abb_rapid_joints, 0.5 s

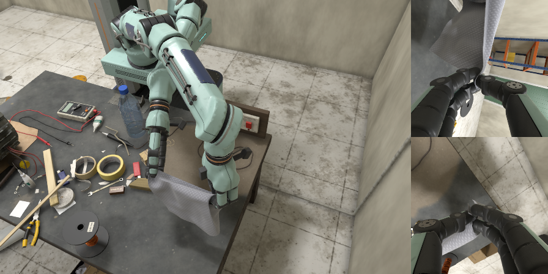R joints 29 51 -22 34 -28 97 -30, 622 -705 607, 1 -2 -100, 76 -65 3, 0, tips 0 -23 174, 15 -7 173, -15 -5 174. L joints -55 95 37 40 82 -20 72, 413 -697 609, 31 -85 -43, 28 -35 90, 0, tips 0 0 174, 15 -6 178, -15 -7 179. Torso joints 136. Camera 776 -1067 1305, -30 59 -75, 91 41 -4
T_ROB_R: MoveAbsJ [28.8,51.5,-22.0,34.3,-28.2,97.5,-29.8], vmax, fine, tool0;
T_ROB_R: g_MoveTo 0.0;
T_ROB_R: Set_thumb [0.0,-22.6,173.8];
T_ROB_R: Set_index [15.2,-6.9,173.4];
T_ROB_R: Set_middle [-15.2,-5.2,173.9];
T_ROB_L: MoveAbsJ [-55.3,95.0,37.1,40.4,81.8,-19.7,71.8], vmax, fine, tool0;
T_ROB_L: g_MoveTo 0.0;
T_ROB_L: Set_thumb [0.0,0.1,174.4];
T_ROB_L: Set_index [15.2,-6.2,178.3];
T_ROB_L: Set_middle [-15.2,-7.4,179.3];
Set_torso [135.7];

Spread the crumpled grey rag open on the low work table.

T_ROB_R: MoveAbsJ [26.1,51.2,-21.3,44.3,-25.3,88.1,-21.6], vmax, fine, tool0;
T_ROB_R: Set_thumb [0.0,-0.7,163.8];
T_ROB_R: Set_index [15.2,-19.4,165.9];
T_ROB_R: Set_middle [-15.2,-19.7,165.8];
T_ROB_L: MoveAbsJ [-51.0,91.9,32.4,53.0,63.6,-19.1,91.5], vmax, fine, tool0;
T_ROB_L: Set_thumb [0.0,-24.8,158.5];
T_ROB_L: Set_index [15.2,17.1,165.9];
T_ROB_L: Set_middle [-15.2,18.6,165.3];
